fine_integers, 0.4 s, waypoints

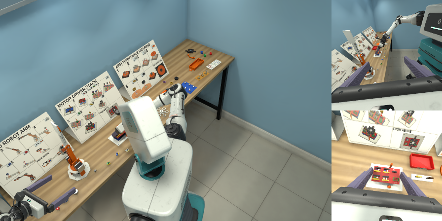R 490 -468 55, 53 -22 -82, -39 -92 0, 101. L 464 96 359, -20 -89 -41, -98 20 4, 128. Base. Camera -179 499 1403, 23 -65 -72, -96 -29 -4
48952,-46759,5457,28304,-5676,8973,10074,46375,9650,35874,13450,-15970,8230,12800,0,0,0

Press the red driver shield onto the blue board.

48968,-46767,4733,28364,-5538,9008,9100,46375,9651,35880,13447,-15967,8232,12800,0,0,0
